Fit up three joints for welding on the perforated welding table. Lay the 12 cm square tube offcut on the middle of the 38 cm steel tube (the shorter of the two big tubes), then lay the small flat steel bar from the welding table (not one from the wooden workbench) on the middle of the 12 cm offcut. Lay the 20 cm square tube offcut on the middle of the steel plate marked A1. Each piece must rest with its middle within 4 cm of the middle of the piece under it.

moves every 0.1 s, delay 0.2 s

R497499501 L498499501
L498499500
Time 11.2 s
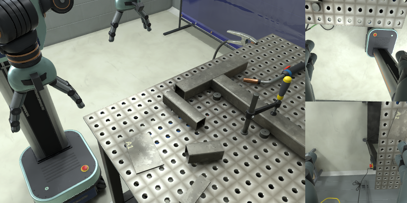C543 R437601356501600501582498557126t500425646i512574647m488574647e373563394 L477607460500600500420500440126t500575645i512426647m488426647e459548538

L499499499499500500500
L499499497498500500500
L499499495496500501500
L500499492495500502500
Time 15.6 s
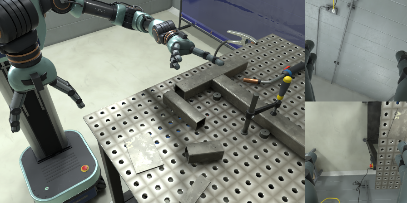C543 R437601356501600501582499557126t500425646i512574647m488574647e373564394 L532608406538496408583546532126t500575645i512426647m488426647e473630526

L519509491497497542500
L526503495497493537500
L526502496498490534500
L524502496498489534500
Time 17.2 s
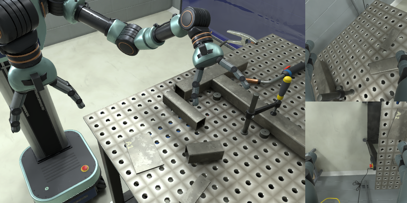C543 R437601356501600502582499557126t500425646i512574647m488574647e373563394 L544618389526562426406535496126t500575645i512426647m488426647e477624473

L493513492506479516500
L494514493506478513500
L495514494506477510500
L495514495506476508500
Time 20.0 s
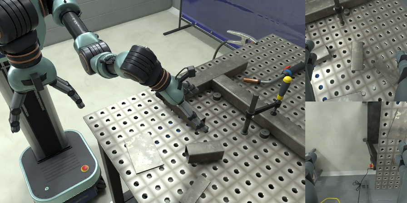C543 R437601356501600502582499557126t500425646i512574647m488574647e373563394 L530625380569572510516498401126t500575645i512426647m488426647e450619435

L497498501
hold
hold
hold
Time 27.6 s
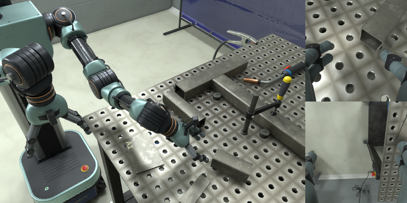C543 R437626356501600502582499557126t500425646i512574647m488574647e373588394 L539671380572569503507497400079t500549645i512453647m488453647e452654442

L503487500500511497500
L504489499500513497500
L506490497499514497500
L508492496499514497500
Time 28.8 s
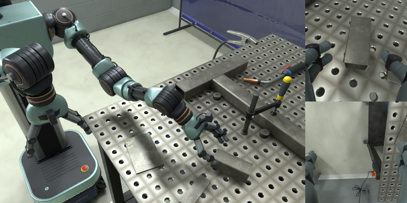C543 R437626356501600502582499557126t500425646i512574647m488574647e373588394 L552669374571560463456497410080t500549645i512452647m488452647e460657452

L510511493500502499500
L508510494500502499500
L507509496
L505507497
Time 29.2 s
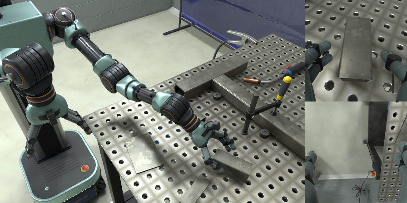C543 R437626356501600502582499557126t500425646i512574647m488574647e373588394 L557674370570559460453497412080t500549645i512452647m488452647e462652450

L503505498
L501503498
L500501499
hold
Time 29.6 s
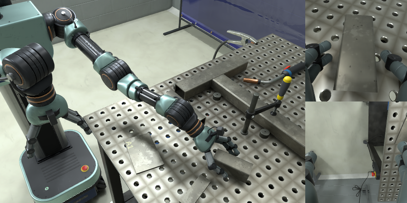C543 R437626356501600502582499557126t500425646i512574647m488574647e373588394 L560677369570559460452497412080t500549645i512452647m488452647e463647448

hold
hold
hold
hold
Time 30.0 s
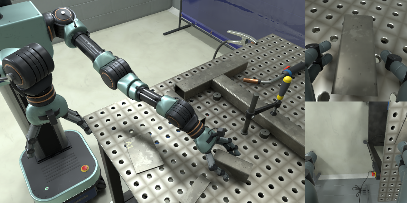C543 R437626356501600502582499557126t500425646i512574647m488574647e373588394 L560678368570559460452497412080t500549645i512452647m488452647e463646448

L497497501
hold
hold
hold
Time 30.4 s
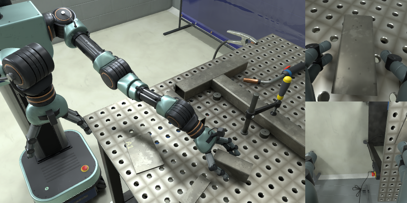C543 R437626356501600502582499557126t500425646i512574647m488574647e373588394 L560678368570559460452497412080t500549645i512452647m488452647e463646448

Lt500495500i500504500m500504500
hold
Li500504500m500504500
Lt500497500i500505500m500505500
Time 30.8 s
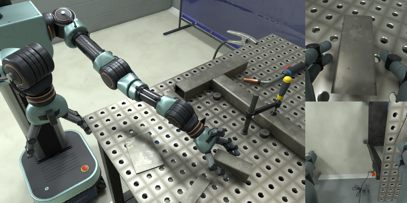C543 R437626356501600502582499557126t500425646i512574647m488574647e373588394 L560678368570559460452497412074t500546645i512455647m488455647e463646448

Li500505500m500505500
Lt500496500i500505500m500505500
Lt500495500i500505500m500505500
Lt500495500i500505500m500505500
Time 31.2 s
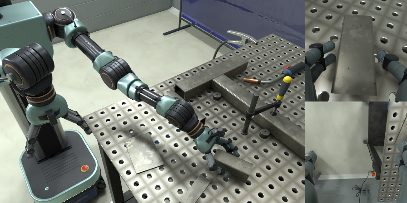C543 R437626356501600502582499557126t500425646i512574647m488574647e373588394 L560678368570559460452497412066t500543645i512460647m488460647e463646448

Lt500495500i500505500m500505500
Lt500495500i500505500m500505500
Lt500495500i500505500m500505500
Lt500495500i500505500m500505500
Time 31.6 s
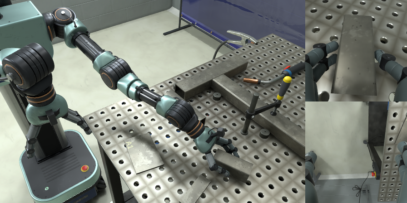C543 R437626356501600502582499557126t500425646i512574647m488574647e373588394 L560678368570559460452497412054t500537645i512465647m488465647e463646448

Lt500495500i500506500m500506500
Lt500495500i500501500m500501500
Lt500498499i500502499m500502499
Lt500494499i500505499m500505499
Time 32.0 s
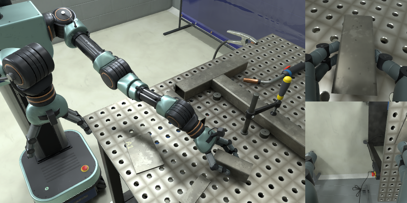C543 R437626356501600502582499557126t500425646i512574647m488574647e373588394 L560678368570559460452497412047t500533646i512469647m488469647e463646448

Lt500492498i500507498m500507498
hold
L497498502i500507499m500508499
Lm500507499
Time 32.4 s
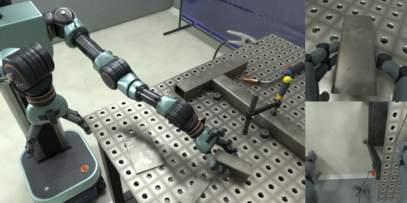C543 R437626356501600502582499557126t500425646i512574647m488574647e373588394 L560678368570559460452497412046t500532645i512469647m488469647e463646448

hold
hold
Lt500487497i500511498m500511498
Lt500479494i500517496m500517496
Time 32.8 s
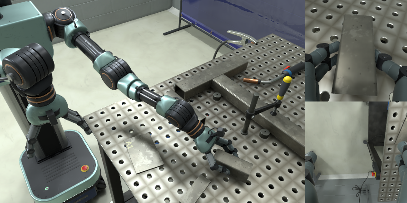C543 R437626356501600502582499557126t500425646i512574647m488574647e373588394 L560678368570559460452497412046t500532645i512469647m488469647e463646448

Lt500478493i500518495m500518495
Lt500477493i500518495m500518495
L497496501
L497495502
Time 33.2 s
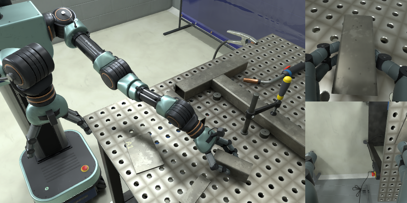C543 R437626356501600502582499557126t500425646i512574647m488574647e373588394 L560678368570559460452497412044t500531645i512470647m488470647e463646448

L497491502
L496487503
L495484504
L494483505
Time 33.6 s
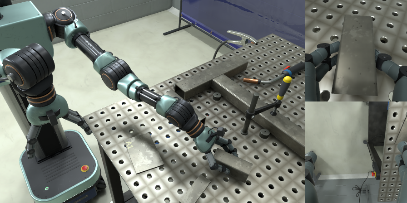C543 R438626355501600502582499557126t500425646i512574647m488574647e373588394 L559676369570559460452497412044t500531645i512470647m488470647e463647449

L493481505
L492481505500499500500
L491482506500498500500
L490483507
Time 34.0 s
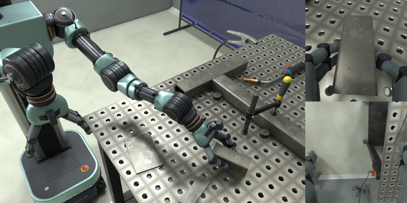C543 R437626356501600502582499557126t500425646i512574647m488574647e373588394 L557670370570559460453497412044t500531645i512470647m488470647e463651450

L490485509499499499500
L491486510500498499500
L491488510500498500500
L491489509500498500500
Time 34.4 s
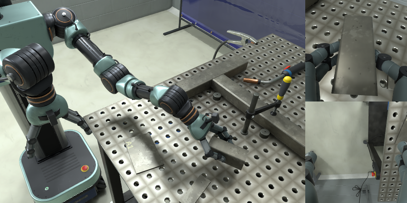C543 R437626356501600502582499557126t500425646i512574647m488574647e373588394 L554664374571559462455497411044t500531645i512470647m488470647e462655452

L492491508
L492492507500499500500
L494494505
L496495503
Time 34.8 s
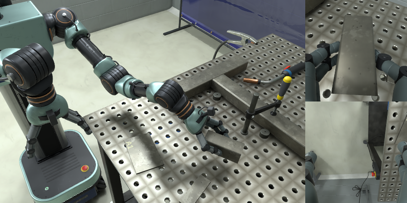C543 R437626356501600502582499557126t500425646i512574647m488574647e373588394 L551662377572559463457497410044t500531645i512470647m488470647e461658453

L497496502
hold
hold
hold
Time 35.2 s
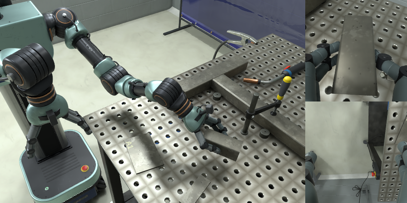C543 R437626356501600502582499557126t500425646i512574647m488574647e373588394 L550661377572559464457496410044t500531645i512470647m488470647e461658454

hold
hold
hold
hold
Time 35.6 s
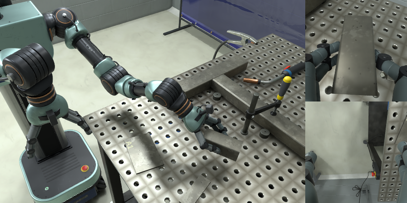C543 R437626356501600502582499557126t500425646i512574647m488574647e373588394 L550661377572559464457497410044t500531645i512470647m488470647e461658454

L497496501500499499500
L497496502500498499500
L496496504499497500500
L495495505499496500500
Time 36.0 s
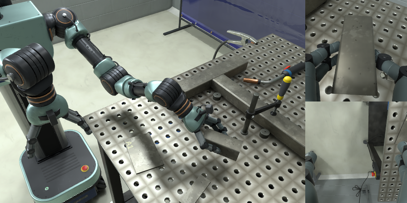C543 R437626356501600502582499557126t500425646i512574647m488574647e373588394 L550661377573559465458497409044t500531645i512470647m488470647e460659453

L495494507500495499500
L495493509500494499500
L494493511500492500500
L494492513500491500500
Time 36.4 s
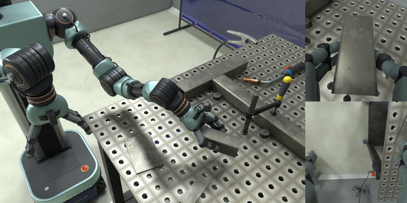C543 R437626356501600502582499557126t500425646i512574647m488574647e373588394 L549660380575559470465497406044t500531645i512470647m488470647e459660453

L494492514500490500500
L493491515500489500500
L493491517500488500500
L495491519500487499500
